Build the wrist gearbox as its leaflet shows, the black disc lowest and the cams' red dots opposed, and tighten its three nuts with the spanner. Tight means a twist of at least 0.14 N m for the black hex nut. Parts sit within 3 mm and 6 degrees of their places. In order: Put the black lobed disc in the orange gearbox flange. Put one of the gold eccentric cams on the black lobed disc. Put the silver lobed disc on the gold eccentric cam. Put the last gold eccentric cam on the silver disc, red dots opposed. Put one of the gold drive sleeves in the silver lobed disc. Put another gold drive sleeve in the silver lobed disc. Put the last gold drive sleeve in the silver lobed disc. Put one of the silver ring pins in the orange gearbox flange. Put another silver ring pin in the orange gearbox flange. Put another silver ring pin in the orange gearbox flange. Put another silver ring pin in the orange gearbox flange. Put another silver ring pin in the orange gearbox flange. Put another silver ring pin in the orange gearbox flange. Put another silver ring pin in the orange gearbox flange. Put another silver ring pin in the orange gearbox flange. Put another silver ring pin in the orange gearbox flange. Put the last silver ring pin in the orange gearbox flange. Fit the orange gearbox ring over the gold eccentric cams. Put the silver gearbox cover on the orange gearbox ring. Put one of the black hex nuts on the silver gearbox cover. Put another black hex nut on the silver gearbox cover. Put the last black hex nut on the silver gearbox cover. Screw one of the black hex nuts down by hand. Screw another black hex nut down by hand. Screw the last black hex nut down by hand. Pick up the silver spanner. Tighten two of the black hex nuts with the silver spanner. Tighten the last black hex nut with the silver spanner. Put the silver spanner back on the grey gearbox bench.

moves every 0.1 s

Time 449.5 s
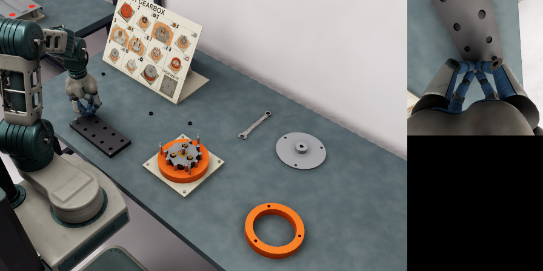C547 R400764534500600500406500534009t500486659i514500658m500514659r486500658e388654479

Rt500507496i490500494m500488493r510500494
Rt500509495i487500493m500485492r513500493
Rm500486492
hold
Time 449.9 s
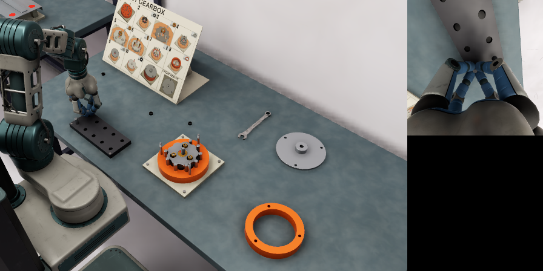C547 R400765534500600500406500534007t500487658i513500657m500513658r487500657e388654480

Rr511500494
hold
R500498500
R500490500
R501480499
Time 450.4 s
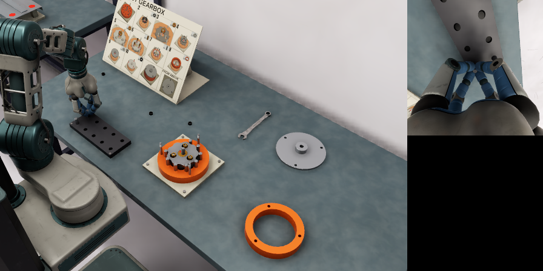C547 R400763534500600500406500534007t500487658i513500657m500513658r487500657e387654479

R506476497
R513477494
R527483488500501500500
R541490480
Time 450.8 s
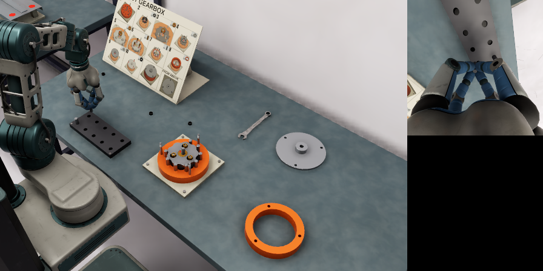C547 R406754532500600500406500534007t500487658i513500657m500513658r487500657e388651472

R552493475
R557493472
R559492471
R559492471499501500500
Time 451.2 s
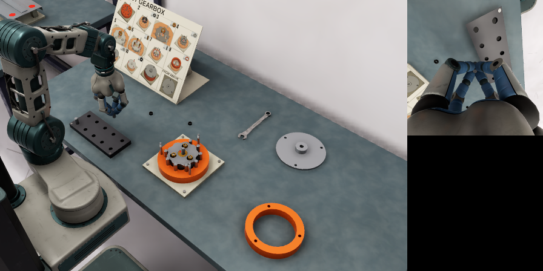C547 R429751520500600501406500535007t500487658i513500657m500513658r487500657e394650468

R559493471
R559493471
R559492472500501499500
R559492472
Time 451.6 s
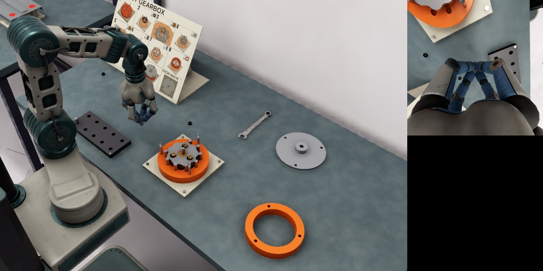C547 R454747508500600500407499536007t500487658i513500657m500513658r487500657e402649470

R558492471
R557493472e531504508
R548497477e530506507
R535502482
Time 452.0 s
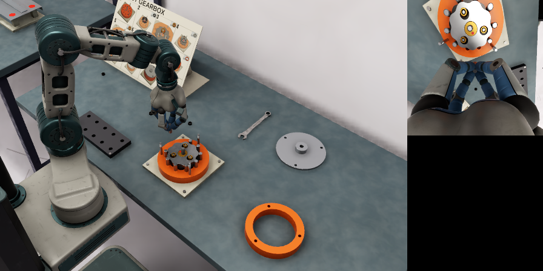C547 R477745496499600500407499536007t500487658i513500657m500513658r487500657e415651473

R522510490
R511515495
R502512499
R500504500
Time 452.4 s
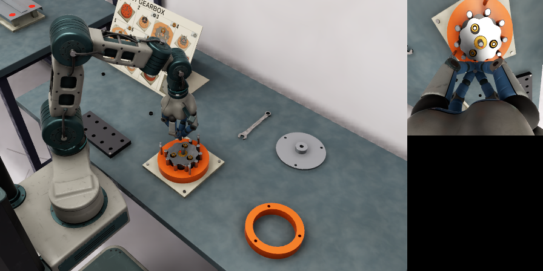C547 R483750493500600500407500536007t500487658i513500657m500513658r487500657e422652474

R500500500500501500500
hold
hold
R500501500
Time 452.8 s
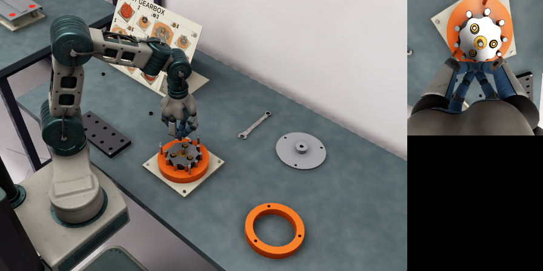C547 R483750493500600500407500537007t500487658i513500657m500513658r487500657e422652474

R500503500
R500505500
R500506501
R499506501
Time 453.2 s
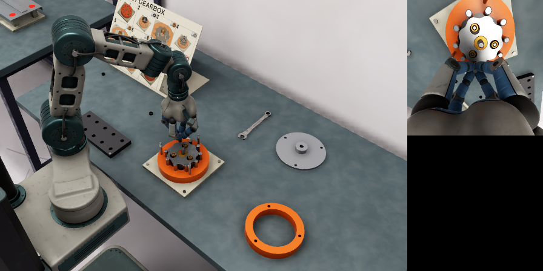C547 R483752494500600500407500537007t500487658i513500657m500513658r487500657e423652475

R500506500
R500505500
R500505499
R499506500
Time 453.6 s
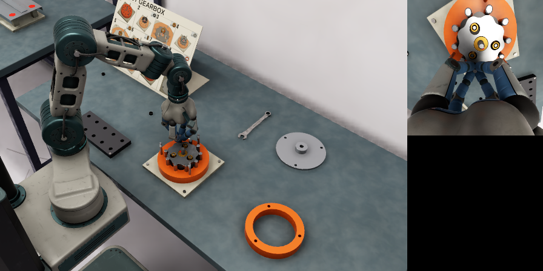C547 R483754494500600500407500537007t500487658i513500657m500513658r487500657e424653475

R500506500
R501506500
R500505499
R500503499
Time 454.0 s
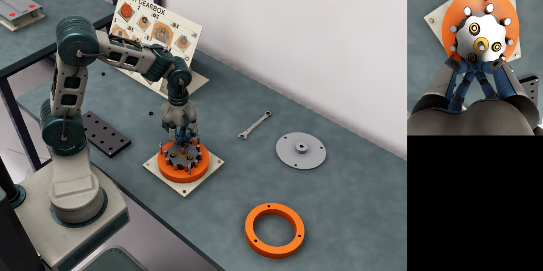C547 R483757493500600500407500537007t500487658i513500657m500513658r487500657e425653475

R500501500
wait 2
Rt500505497i493500496m500492496r506500497
Rt500501499i499500499m500499499r501500499
Rt500498500i502500500m500502500r498500500
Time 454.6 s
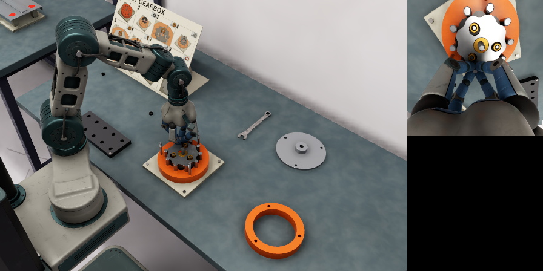C547 R483757493500600500407500537009t500486657i514500657m500514658r486500657e425653475

Rt500496500i504500500m500504500r496500500
Rt500496500i504500500
hold
Rt500497501i503500501
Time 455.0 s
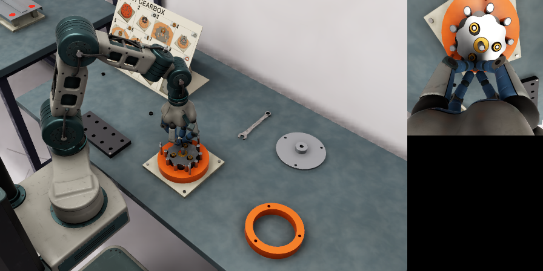C547 R483757493500600500407500537015t500483657i517500657m500517658r483500657e425653475

hold
R500497500i503500501
R499489500t500498501
R496481502t500496500i504500500m500505500r496500500
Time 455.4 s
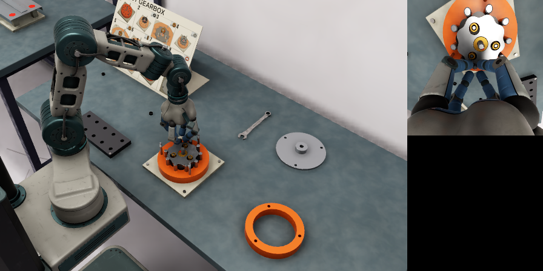C547 R483754494500600500407500537017t500481658i519500658m500517658r482500657e424653475

R486480505500499500500t500497500
R474485509500498500500m500504499
R460495514500498500500
R450502517500498500500
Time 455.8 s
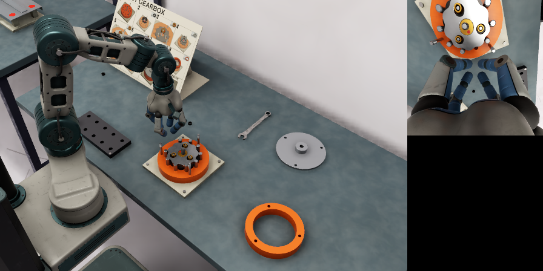C547 R470749498500600500406500535024t500478658i522500658m500522657r479500657e413651473

R445505519500497500500
R443505520500497500500
R442505520500497501500
R442505520500497501500
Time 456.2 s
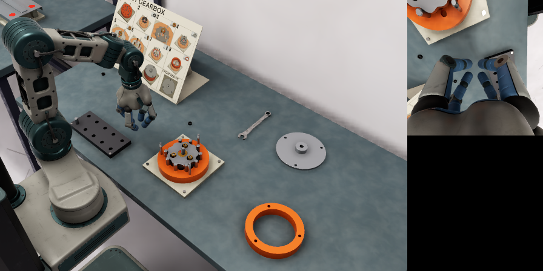C547 R446751507501600500405501531025t500478658i522500658m500522657r479500657e398650468

R442506520500497501500
R442506520500497501500
R442506520500497501500
R442505520500497500500
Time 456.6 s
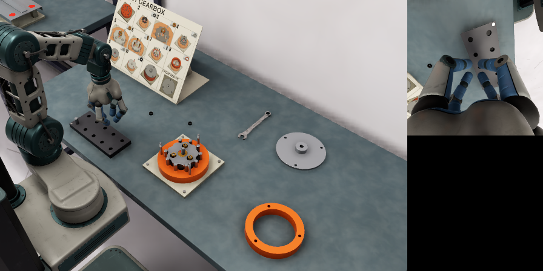C547 R421754515500600500404501527025t500478658i522500658m500522657r479500657e390649464

R442505520500497500500
R444505520500497501500e486503503
R449505519501497501500
R457504515501498501500
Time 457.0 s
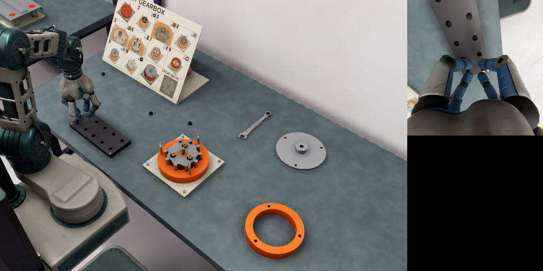C547 R398756524501600500403501523025t500478658i522500658m500522657r479500657e384651465

R469503511
R481502507500499501500
hold
R499500501
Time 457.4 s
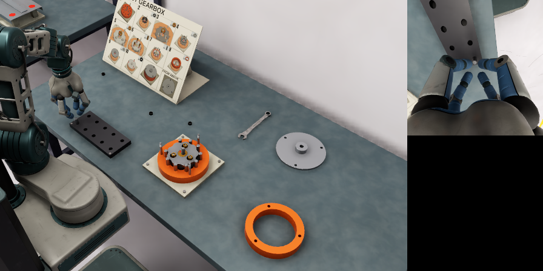C547 R391757526500600500402500522025t500478658i522500658m500522657r479500657e382651467

R501500500
hold
hold
R502504498
R503509497
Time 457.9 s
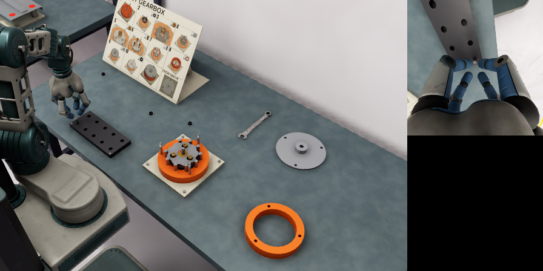C547 R391757526500600500402500522025t500478658i522500658m500522657r479500657e382651467

R502512497
R501513498
R501513499
R501511500t500504500i496500500m500497500r503500500
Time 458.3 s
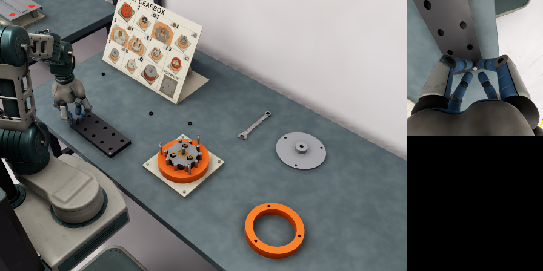C547 R392763525500600500402500522025t500478658i522500658m500522657r479500657e383652470

R500507500t500506500i495500500m500495500r505500500
Ri495500500
Rt500506500i495500500m500495500r505500500
Rt500506500i495500500m500495500r505500500
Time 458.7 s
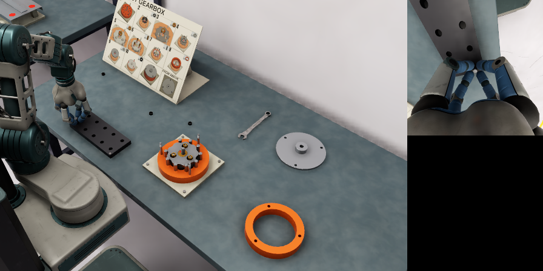C547 R392764525500600500402500522014t500485658i517500658m500517657r483500657e383652471

Rt500506500i495500500m500495500r505500500
Rt500501500i495500500m500499500r505500500
Rt500503498i497500498m500497498r503500498
Rt500506497i493500496m500492496r507500496
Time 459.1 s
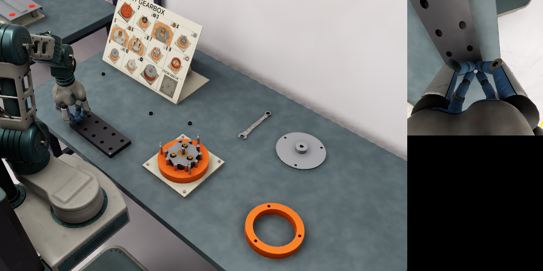C547 R392764525500600500402500522010t500487659i514500659m500516658r486500658e383652471

Rt500509495i489500493m500487493r511500493
Rt500509495i487500493m500487493r512500493
hold
Ri488500494
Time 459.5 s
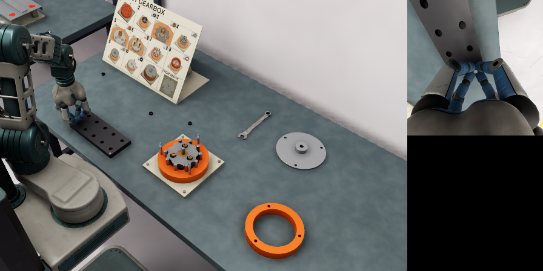C547 R392764525500600500402500522007t500489657i513500657m500514657r487500657e383652471

Rm500488494
hold
R500492500
R501482500
R505476498
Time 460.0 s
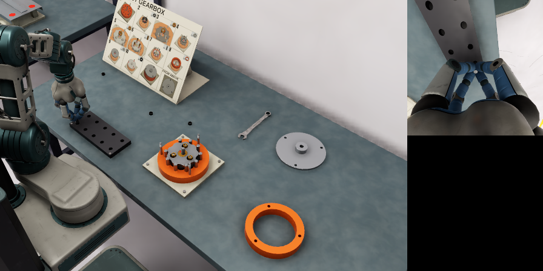C547 R392760525500600500402500522007t500489657i513500657m500514657r487500657e383652469

R511476495500499500500
R524482490500497500500
R538489484500496500500
R550492479500496500500
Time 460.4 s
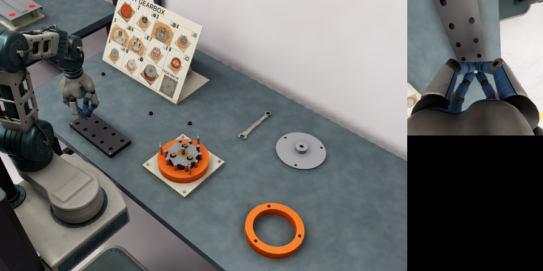C547 R404753520500600501402500518007t500489657i513500657m500514657r487500657e384650462

R557492476500495500500
R559492475499495500500
R560493475499495499500
R560493475499495499500
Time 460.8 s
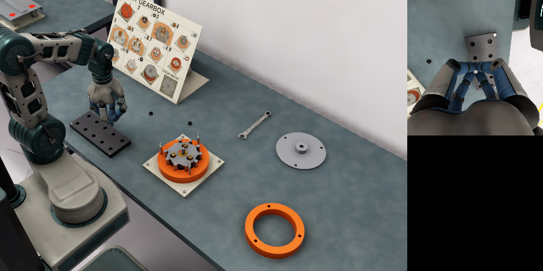C547 R429750509500600501401500510007t500489657i513500657m500514657r487500657e388649460

R560492474500494500500
R560492474500494500500
R560492475499495499500
R559492475499495499500
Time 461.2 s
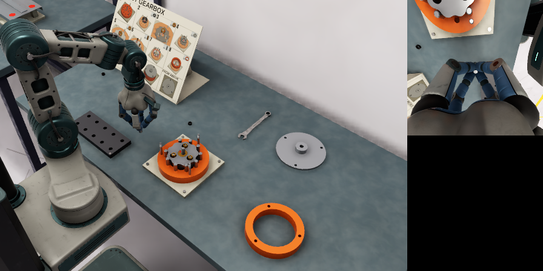C547 R454746498500600500400500502007t500489657i513500657m500514657r487500657e396649466

R558493476500495499500
R551497479500496499500
R540501483500496499500
R524508490
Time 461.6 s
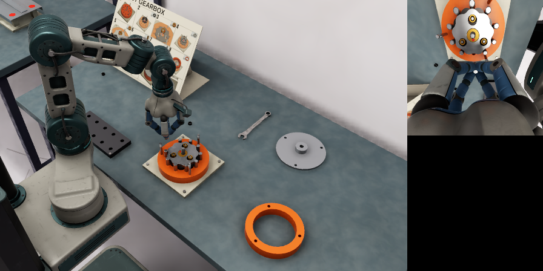C547 R474746490500600501400500496007t500489657i513500657m500514657r487500657e410649471

R512515495e514504504
R503513499e507504503
R500505500e501502501
Re500500500
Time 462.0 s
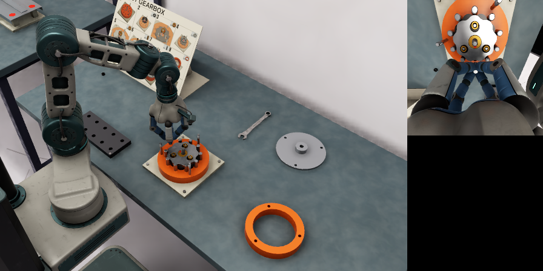C547 R476750489500600500400500496007t500489657i513500657m500514657r487500657e414650472

hold
hold
hold
hold
R500502500
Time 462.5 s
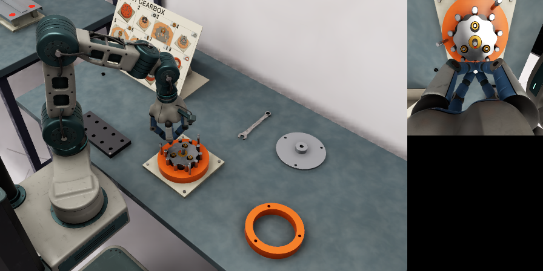C547 R476750489500600500400500496007t500489657i513500657m500514657r487500657e414650472

R500504500
R499505500
R499506501
R500506501
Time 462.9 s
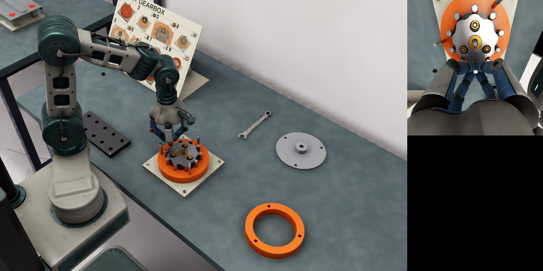C547 R476752489500600500400500496007t500489657i513500657m500514657r487500657e415651472

R500506500
R500505499
R500505499
R500506500
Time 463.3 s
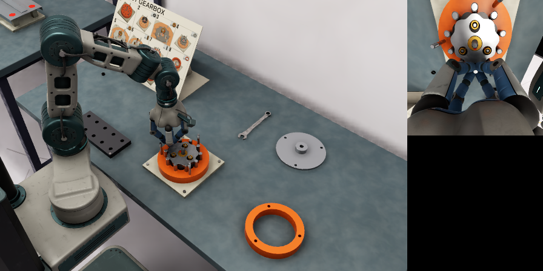C547 R476754489500600500400500496007t500489657i513500657m500514657r487500657e416651472

R500506500
R500505500
R500505500
hold
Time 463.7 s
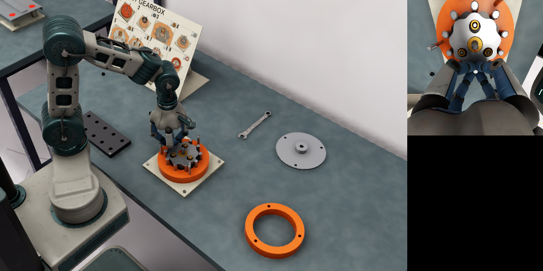C547 R476757489500600500400500496007t500489657i513500657m500514657r487500657e418651473

R500501500
R500500500
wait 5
Rt500505498i493500496m500492496r507500497
Rt500501499i499500499m500499499r501500499
Rt500498500i502500500m500502500r498500500
Rt500496500i504500500m500504500r496500500
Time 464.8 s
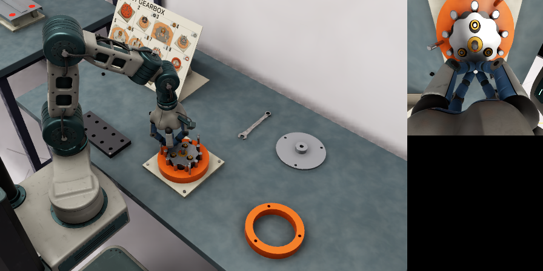C547 R476757489500600500400500496010t500487657i514500657m500516657r486500657e418651473

Rt500496500
Ri503500500r497500500
Rm500499500r499500500
Rm500499500
R500498500r501500500
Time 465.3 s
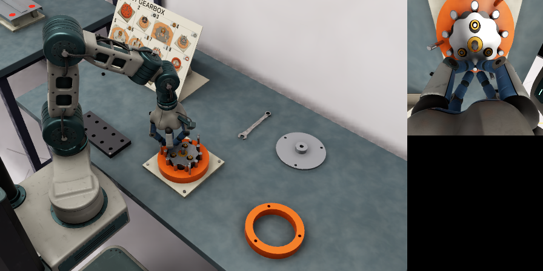C547 R476757489500600500400500496015t500484657i517500657m500518657r482500657e418651473

R500492500
R500484500t500499500
R500478500r499500500
R501477500t500499500r499500500
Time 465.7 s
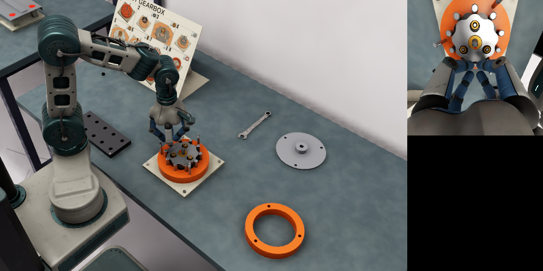C547 R476751489501600501400501496016t500483657i518500657m500518657r483500657e414650472

R501481500t500499500
R500487500
R500494500499500501500
hold
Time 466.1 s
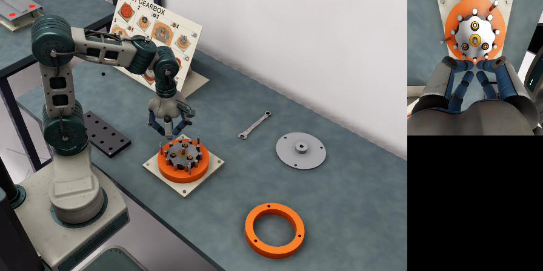C547 R476745489500600500400500496017t500482657i518500657m500518657r482500657e412650471

hold
hold
Rm500501500
Rt500489504i511500504m500511504r489500504
Rt500457507i543500507m500543507r457500507
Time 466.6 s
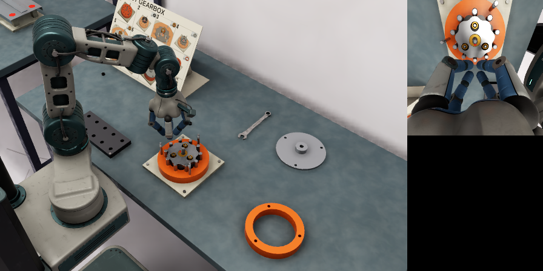C547 R476745489500600500400500496021t500480658i519500658m500519658r481500658e413650471

Rt500422497i569500501m500572500r428500500
Rt500418483i579500487m500583485r418500485
Rt500444480i569500475m500569474r433500476
Rt500468481i544500478r458500478
